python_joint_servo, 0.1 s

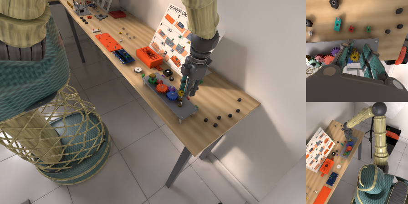R joints 159 33 -17 120 -43 -35 28, 555 -505 109, 0 -1 -100, -34 -94 1, 30. Torso joints 563. Base. Camera 128 -789 568, 42 50 -75, 81 -58 7
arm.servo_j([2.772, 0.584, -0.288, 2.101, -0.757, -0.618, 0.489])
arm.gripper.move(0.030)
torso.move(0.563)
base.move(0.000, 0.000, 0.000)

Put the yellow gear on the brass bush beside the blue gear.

arm.servo_j([2.764, 0.584, -0.287, 2.098, -0.758, -0.612, 0.489])
arm.gripper.move(0.020)
